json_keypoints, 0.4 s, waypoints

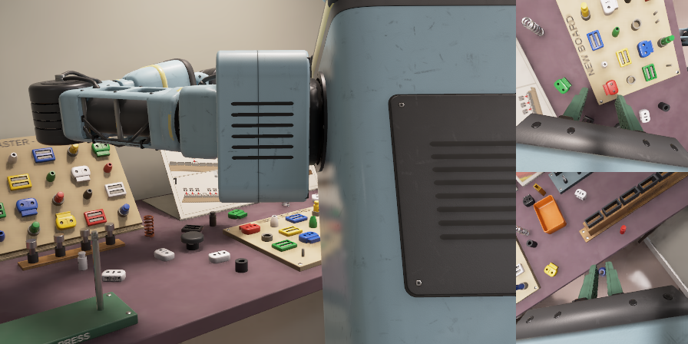R 498 -270 110, 48 12 -87, 26 -97 1, 15. L 451 271 98, 1 -25 -97, -100 -4 0, 50. Base. Camera -629 264 397, 97 -2 -24, -2 -100 0
{"right": {"points": [439.8, -284.9, 213.8, 493.4, -253.3, 109.7, 502.4, -287.2, 109.9]}, "left": {"points": [450.0, 301.1, 214.0, 415.9, 270.0, 97.8, 486.3, 272.8, 97.7]}, "base": [0.0, 0.0, 0.000]}

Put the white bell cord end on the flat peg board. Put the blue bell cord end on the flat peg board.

{"right": {"points": [383.6, -160.6, 209.4, 428.9, -119.1, 105.3, 442.9, -144.5, 105.3]}, "left": {"points": [520.1, 295.5, 205.5, 483.4, 298.3, 86.0, 548.5, 271.7, 86.0]}, "base": [0.2, -0.2, 0.000]}
